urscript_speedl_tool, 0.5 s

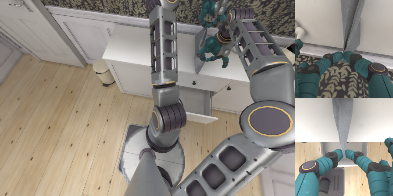R 411 670 562, 11 96 24, 98 -6 -19, 0, tips 0 -15 232, 37 124 232, 0 12 235, -37 124 232. L 482 666 895, 25 95 20, -96 21 18, 0, tips 0 14 232, 37 -124 232, 0 -13 235, -37 -124 232. Camera 1739, 0 93 37, 100 0 0

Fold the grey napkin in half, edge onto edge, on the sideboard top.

speedl(in_tool([-0.001, 0.012, -0.014, -0.01, 0.00, -0.01]), a=5) # right
rq_move(255) # right
set_thumb([0.000, 0.000, 0.000]) # right
set_index([0.000, 0.000, 0.000]) # right
set_middle([0.000, 0.000, 0.000]) # right
set_ring([0.000, 0.000, 0.000]) # right
speedl(in_tool([0.002, -0.015, -0.010, -0.02, 0.00, 0.02]), a=5) # left
rq_move(255) # left
set_thumb([0.000, 0.000, 0.000]) # left
set_index([0.000, 0.000, 0.000]) # left
set_middle([0.000, 0.000, 0.000]) # left
set_ring([0.000, 0.000, 0.000]) # left
